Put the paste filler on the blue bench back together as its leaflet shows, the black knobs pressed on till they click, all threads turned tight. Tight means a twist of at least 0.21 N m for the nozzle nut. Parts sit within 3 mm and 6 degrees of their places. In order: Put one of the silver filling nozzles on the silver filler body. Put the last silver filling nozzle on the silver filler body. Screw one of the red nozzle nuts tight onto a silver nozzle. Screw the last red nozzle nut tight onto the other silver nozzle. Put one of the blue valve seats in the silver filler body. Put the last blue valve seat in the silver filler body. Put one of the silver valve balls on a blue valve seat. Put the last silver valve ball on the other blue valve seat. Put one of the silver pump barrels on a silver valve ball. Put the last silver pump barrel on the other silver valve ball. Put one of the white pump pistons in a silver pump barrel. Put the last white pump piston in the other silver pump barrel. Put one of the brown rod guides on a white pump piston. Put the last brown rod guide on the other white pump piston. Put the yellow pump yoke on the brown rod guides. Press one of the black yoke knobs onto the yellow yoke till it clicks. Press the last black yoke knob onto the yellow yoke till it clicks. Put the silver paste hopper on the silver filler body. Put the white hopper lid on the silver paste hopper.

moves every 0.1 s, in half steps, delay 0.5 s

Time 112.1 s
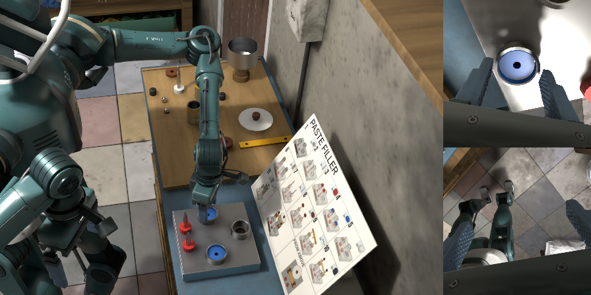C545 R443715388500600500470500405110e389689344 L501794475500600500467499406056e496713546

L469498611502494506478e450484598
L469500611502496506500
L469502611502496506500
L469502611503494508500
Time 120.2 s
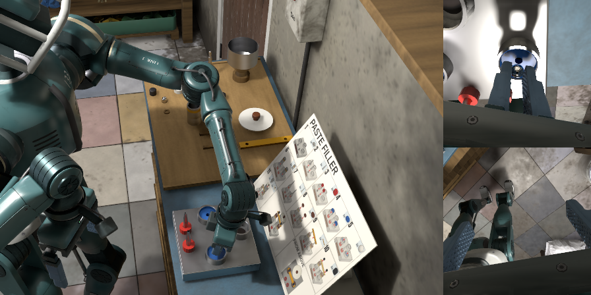C545 R443715388500600500470500405110e389689344 L506793445480598504483500401014e495716511

hold
hold
L500500500500500500510
L500498500500500500504
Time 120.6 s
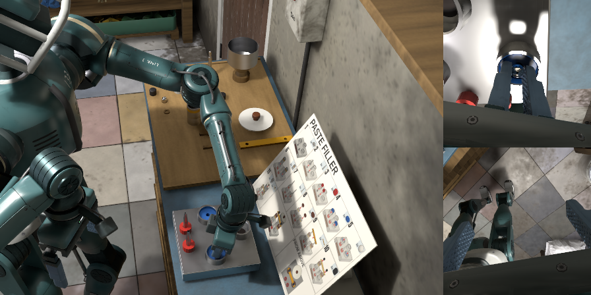C545 R443715388500600500470500405110e389689344 L506796445480598504483500401014e495717510

hold
hold
hold
hold
hold
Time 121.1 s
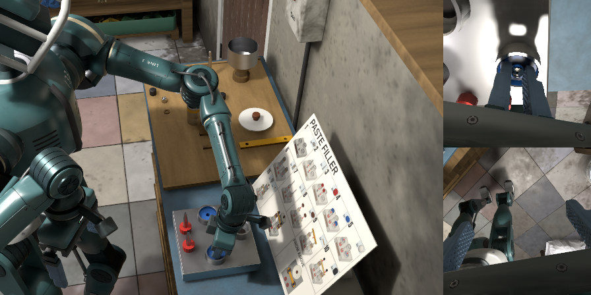C545 R443715388500600500470500405110e389689344 L506796445480598504483500401021e495717510

L497478507
L495456516500502500500
L488450548500508500500
L479460580500514503500
L475476602500516503500e510470602
L473492609501516502516e502474602
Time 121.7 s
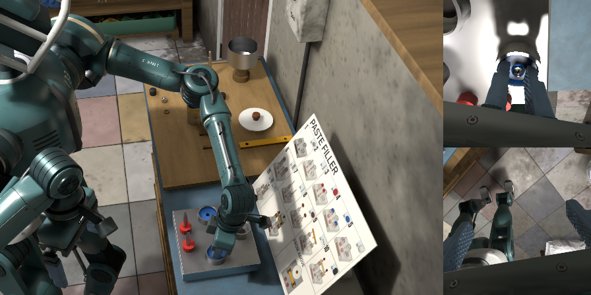C545 R443715388500600500470500405110e389689344 L506795445480598504483501401018e495716511

L471500610501516502500
L470504608501518502500
L471502610501518502500
L471504610501518502500
